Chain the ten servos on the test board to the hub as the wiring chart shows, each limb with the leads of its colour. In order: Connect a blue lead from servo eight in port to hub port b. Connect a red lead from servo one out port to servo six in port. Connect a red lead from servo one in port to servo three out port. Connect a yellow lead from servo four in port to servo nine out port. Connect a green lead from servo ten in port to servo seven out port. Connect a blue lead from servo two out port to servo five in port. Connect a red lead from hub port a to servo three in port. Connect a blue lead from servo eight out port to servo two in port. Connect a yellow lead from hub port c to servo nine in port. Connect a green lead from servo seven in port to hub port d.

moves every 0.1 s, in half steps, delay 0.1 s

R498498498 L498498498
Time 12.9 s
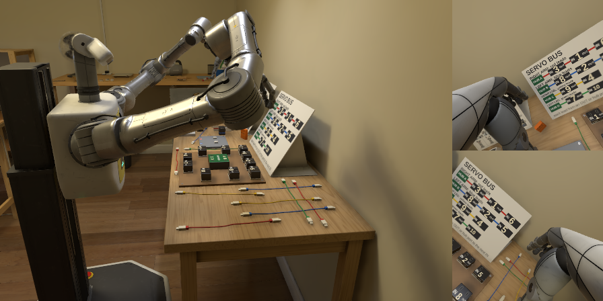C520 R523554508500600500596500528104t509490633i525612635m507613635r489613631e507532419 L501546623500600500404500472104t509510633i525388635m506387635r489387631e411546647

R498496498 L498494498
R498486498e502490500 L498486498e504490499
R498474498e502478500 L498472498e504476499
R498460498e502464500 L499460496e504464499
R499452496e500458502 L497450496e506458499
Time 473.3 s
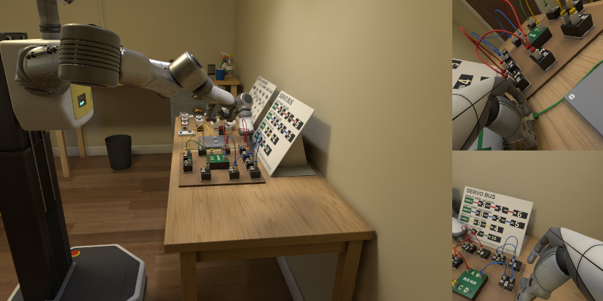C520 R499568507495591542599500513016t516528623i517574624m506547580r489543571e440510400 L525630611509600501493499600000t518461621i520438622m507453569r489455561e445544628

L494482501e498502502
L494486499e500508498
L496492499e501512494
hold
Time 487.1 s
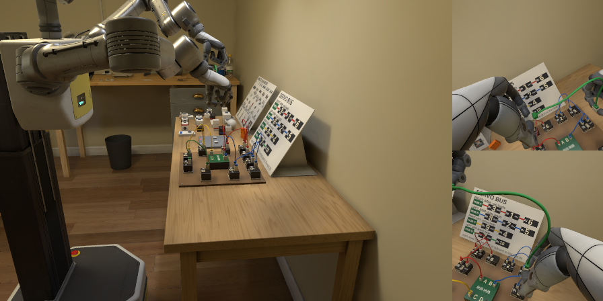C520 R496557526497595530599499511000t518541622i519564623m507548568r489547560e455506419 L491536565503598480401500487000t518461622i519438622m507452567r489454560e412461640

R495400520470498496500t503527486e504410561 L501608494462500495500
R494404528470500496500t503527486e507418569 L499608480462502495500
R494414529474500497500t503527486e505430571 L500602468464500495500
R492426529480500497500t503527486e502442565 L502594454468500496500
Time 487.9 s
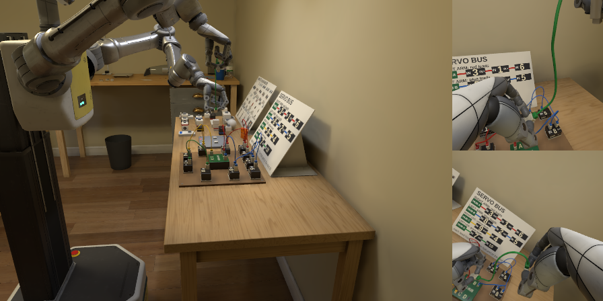C520 R495527534500600500599500513000t518541622i519564623m507548568r489547560e454476441 L492572551507581442401500487000t518461622i519438622m507452567r489454560e426507654

R498494502t503527486 L499508492t500500499i501500500
Rt503527486 L498498498500500498500t500501500i500499500
Rt503527486 L496496503504500499500t500499500i500501500
Rt503527486 L492492511510500501500t500499500i500501499
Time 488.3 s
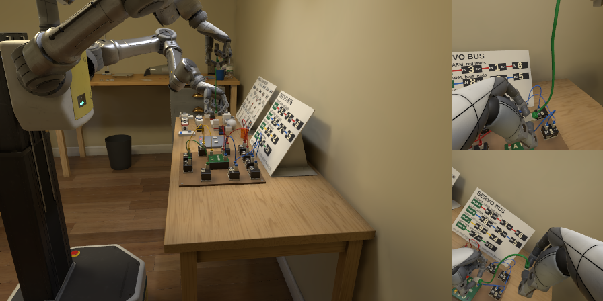C520 R495526534500600500599500513000t518541622i519564623m507548568r489547560e454476441 L493573551507580441401500487003t518463622i519436623m507452567r489454560e427509654

Rt503527486 L489490519518500502500t500501499i500499499e500452488
Rt503527486 L487488524522500503500t499506499i499495499m500500501r500501501e498442486
R496498497t503527486 L486488526524500503500t498511500i498490500m500501506r500502505
Rt503527486 L489490521520500503500t498508501i498492501r500501506
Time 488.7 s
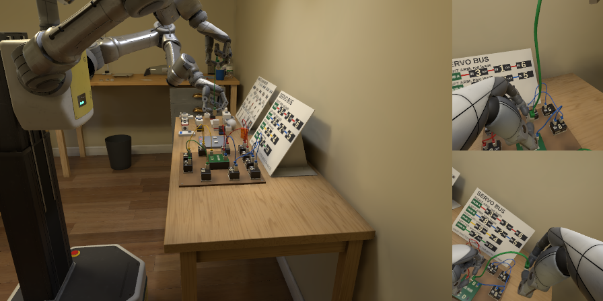C520 R495526534500600500599500513000t518541622i519564623m507548568r489547560e454476441 L491572555506587451401500487008t517466621i519432622m507452568r489454561e426501653

Rt503527486 L492492513514500502500t499504501i499496501m500500506r500501506
Rt503527486 L497496506m500500506r500501506
Rt503527486 L498498502504500501500m500500506
Rt503527486
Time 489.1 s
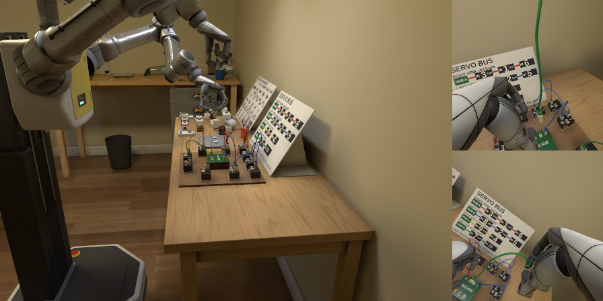C520 R495526534500600500599500513000t518541622i519564623m507548568r489547560e454476441 L490571558505591458401500487017t516472622i517426623m507453577r489456569e425495652

Rt503527486 Lr500500501
Rt503527486
Rt503527486
R498498498t503527486 L499498496
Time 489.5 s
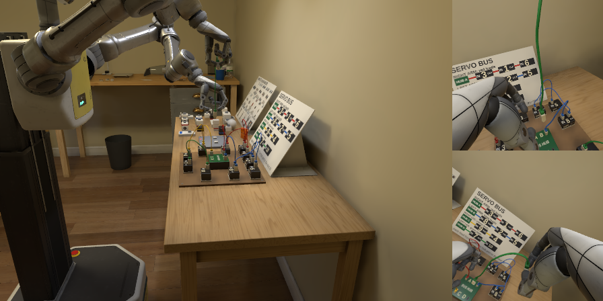C520 R495526534500600500599500513000t518541622i519564623m507548568r489547560e454476441 L490571558505591459401500487017t516472622i517426623m507453580r489456571e425495651

Rt503527486
Rt503527486
R496498497t503527486
Rt503527486
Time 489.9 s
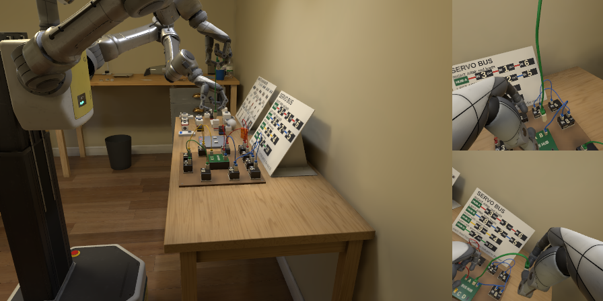C520 R495526534500600500599500513000t518541622i519564623m507548568r489547560e454476441 L490571558505591459401500487017t516472622i517426623m507453580r489456571e426495651

Rt503527486
Rt503527486
Rt503527486
Rt503527486
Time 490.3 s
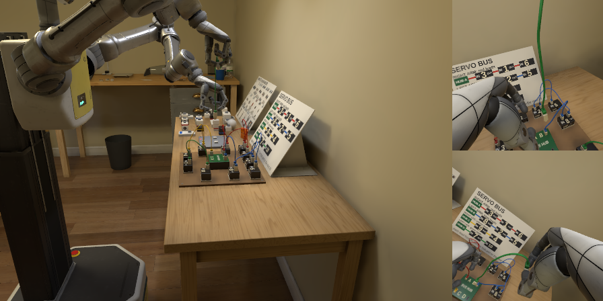C520 R495526534500600500599500513000t518541622i519564623m507548568r489547560e454476441 L490571558505591459401500487017t516472622i517426623m507453580r489456571e426495651

Rt503527486
Rt503527486
Rt503527486
Rt503527486
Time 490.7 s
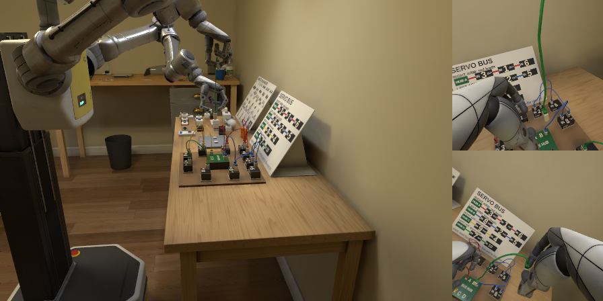C520 R495526534500600500599500513000t518541622i519564623m507548568r489547560e454476441 L490571558505591459401500487017t516472622i517426623m507453580r489456571e426495651

Rt503527486
Rt503527486
Rt503527486 L498498498
Rt503527486 L501500494498500502500
Rt503527486 L504504488496500503500
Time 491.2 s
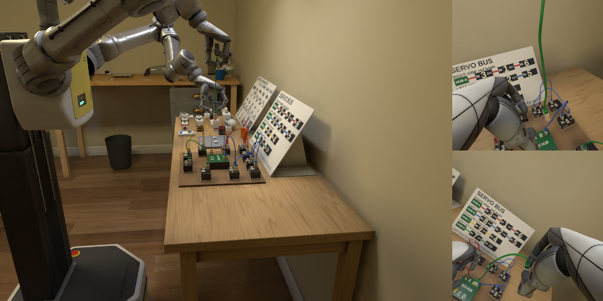C520 R495526534500600500599500513000t518541622i519564623m507548568r489547560e454476441 L490571558505591458401500487017t516472622i517426623m507453580r489456571e426495651

Rt503527486 L505510478493500507500
Rt503527486 L506512471491500509500
Rt503527486 L506510467493500507500
Rt503527486 L504508466496500503500e523506475
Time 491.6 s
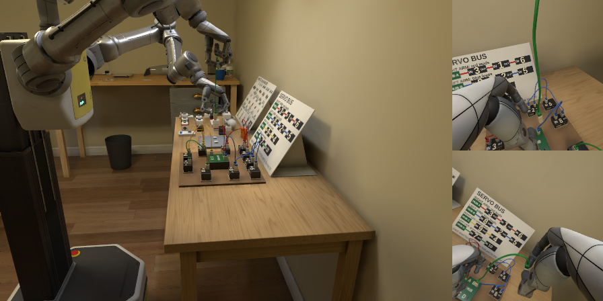C520 R495526534500600500599500513000t518541622i519564623m507548568r489547560e454476441 L491574552500588453401493488017t516472622i517426623m507453580r489456571e429497648

Rt503527486 L502506472498500502500
Rt503527486 L500502482
Rt503527486 L499498492
Rt503527486
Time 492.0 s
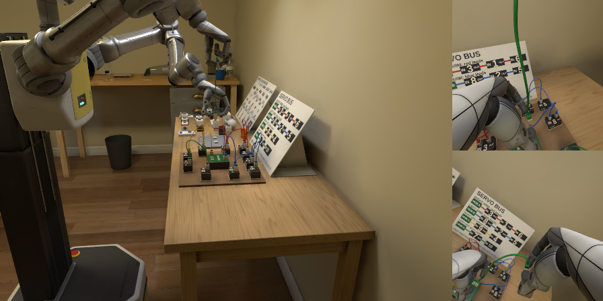C520 R495526534500600500599500513000t518541622i519564623m507548568r489547560e454476441 L492575548499588453401492488017t516472622i517426623m507453580r489456571e432497645

Rt503528486
Rt503528486
Rt503527486 Lt500499500
Rt503527486 Lt501495500i501504501
Rt503527486
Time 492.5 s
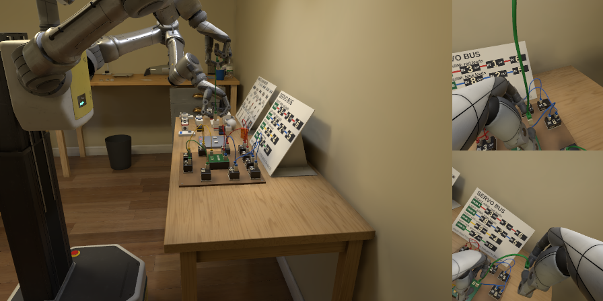C520 R495526534500600500599500513000t518541622i519564623m507548568r489547560e454476441 L492575548499588452401492488017t516472622i517426623m507453580r489456571e432498645

Rt503527486 Lt501495500i501505500
Rt503527486 Lt501495500i500506500
Rt503527486 Lt501495500i500505500
Rt503527486 Lt501495500i500505500
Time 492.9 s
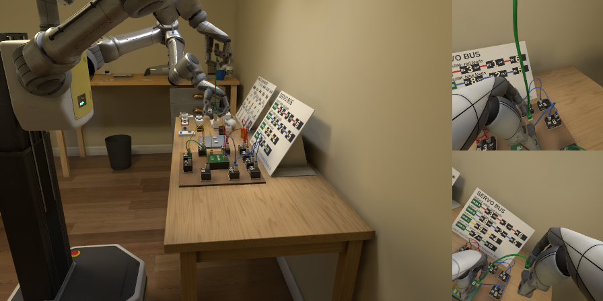C520 R495526534500600500599500513000t518541622i519564623m507548568r489547560e454476441 L492575548499588452401492488007t517466622i518432624m507453580r489456571e432498645

Rt503527486 Lt501495500i501506500
Rt503527486 Lt500499500i500501500
Rt503527486 Lt501492497i502509495m500500499r500500499
Rt503527486 Lt502481492i504518489m500500497r500500497
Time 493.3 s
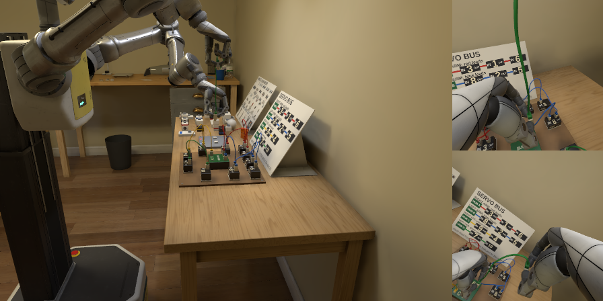C520 R495526534500600500599500513000t518541622i519564623m507548568r489547560e454476441 L492575548499588452401492488002t517462623i519436625m507453580r489456571e432498645

Rt503527486 Lt503473486i505525483m500500496
Rt503527486 Lt503474487r500500497
Rt502527486i505475485 Lt503474487i505525484m500500497r500500497
Rt502527486 Lt503474487m500500497r500500497
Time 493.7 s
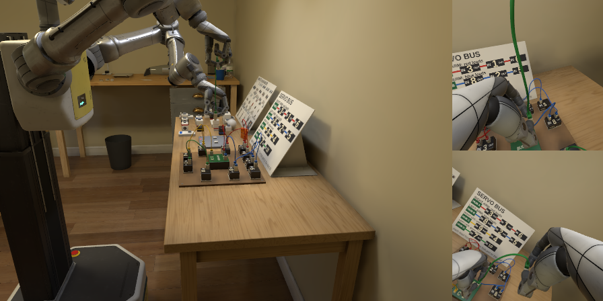C520 R495526534500600500599500513000t518541622i519564623m507548568r489547560e454476441 L492575548499588452401492488000t518460622i519438623m507452576r489456568e432498645

Rt502527485 Lt503474487m500500497r500499497
Rt503527485 Lt503474487m500500497r500499497
Rt503527486 Lt503474487m500500497r500499497
R495506495502502500500t503527486 L492500497t503474487m500500497r500499497
